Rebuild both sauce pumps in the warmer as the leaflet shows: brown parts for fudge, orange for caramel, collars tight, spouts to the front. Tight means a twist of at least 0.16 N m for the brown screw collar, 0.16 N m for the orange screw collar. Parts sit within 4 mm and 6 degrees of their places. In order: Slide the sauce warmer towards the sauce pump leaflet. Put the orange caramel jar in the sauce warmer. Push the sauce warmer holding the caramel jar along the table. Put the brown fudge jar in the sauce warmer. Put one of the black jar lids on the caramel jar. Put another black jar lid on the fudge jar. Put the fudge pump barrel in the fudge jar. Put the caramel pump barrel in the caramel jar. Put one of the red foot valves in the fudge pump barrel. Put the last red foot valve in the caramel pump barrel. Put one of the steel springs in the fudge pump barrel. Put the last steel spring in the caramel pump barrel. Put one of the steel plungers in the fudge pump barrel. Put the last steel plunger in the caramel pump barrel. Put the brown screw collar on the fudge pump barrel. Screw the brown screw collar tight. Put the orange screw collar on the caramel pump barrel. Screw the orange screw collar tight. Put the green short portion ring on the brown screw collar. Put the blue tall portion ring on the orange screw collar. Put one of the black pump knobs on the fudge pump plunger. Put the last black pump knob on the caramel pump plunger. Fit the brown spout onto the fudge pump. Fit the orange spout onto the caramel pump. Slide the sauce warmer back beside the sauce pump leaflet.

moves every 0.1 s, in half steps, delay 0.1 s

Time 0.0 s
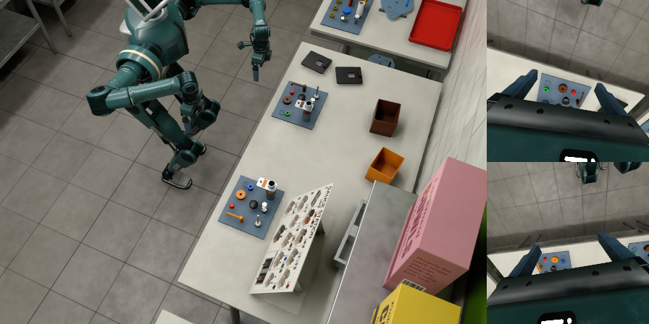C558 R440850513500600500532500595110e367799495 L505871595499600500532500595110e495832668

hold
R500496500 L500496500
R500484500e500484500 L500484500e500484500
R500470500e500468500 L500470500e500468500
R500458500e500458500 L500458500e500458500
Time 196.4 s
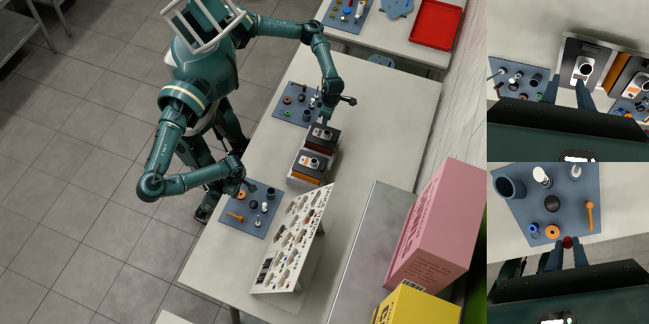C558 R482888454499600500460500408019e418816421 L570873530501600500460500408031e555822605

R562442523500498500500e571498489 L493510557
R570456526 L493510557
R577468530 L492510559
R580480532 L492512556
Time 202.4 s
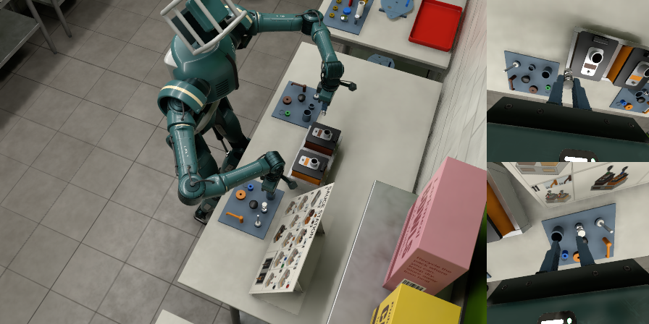C558 R511886450500600500460500408032e443819420 L570861531500600500460500408017e556817604

R472552477 L510506418
R486546488 L510508440
R496530496 L506506465
R500516500 L503504486
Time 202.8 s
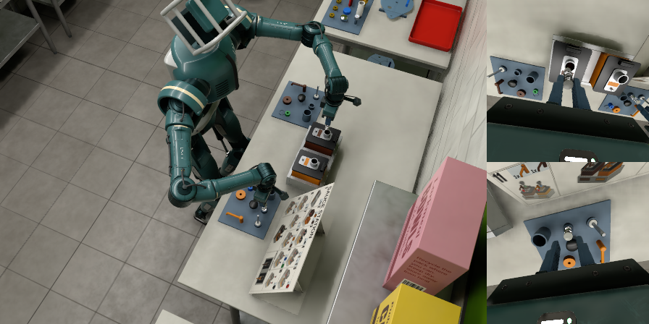C558 R507895447500600500460500408032e439822420 L572863517501600499460500408017e555816590

R500504500
hold
hold
R500500500 L500502500
R502504501 L502506501
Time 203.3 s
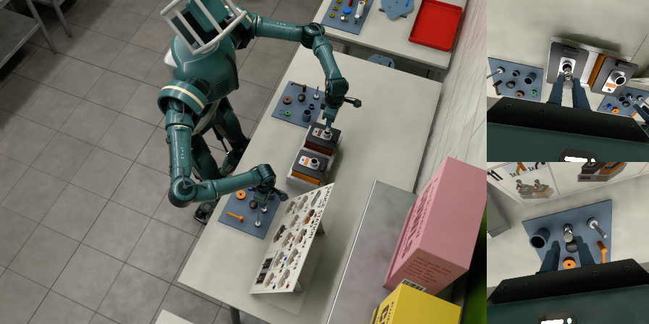C558 R507896447500600500460500408032e439822420 L572863517501600499460500408017e555816590

R503508499 L504510502
R503508499 L504512502
R501508498 L504512502
R500506500 L502510501
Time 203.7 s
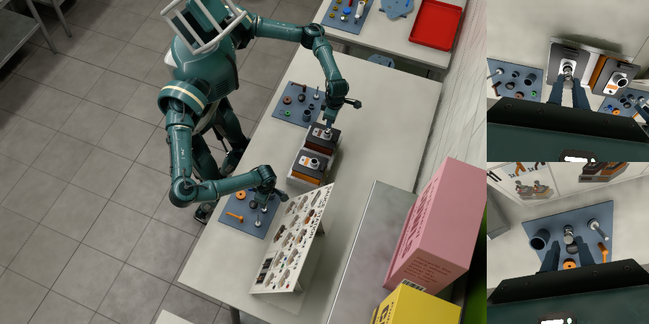C558 R508897446500600500460500408032e440823420 L572865517501600499460500408017e555818590

R499506502 L500510500
L499510502
R498504499 L499512502
R498506499 L502512501
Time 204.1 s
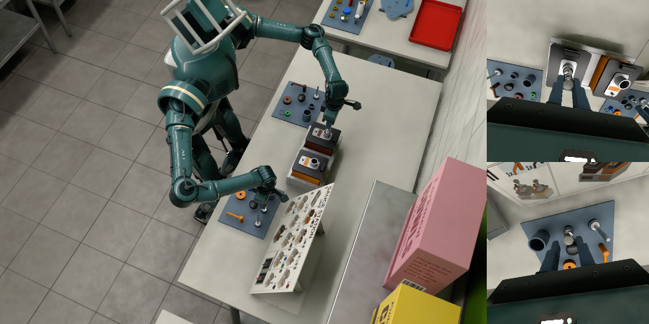C558 R507898447500600500460500408032e440823420 L572868518501600499460500408017e555819591

R500506500 L502512501
R500504500 L500512500
R500504500 L500512500
R500504500 L500510500
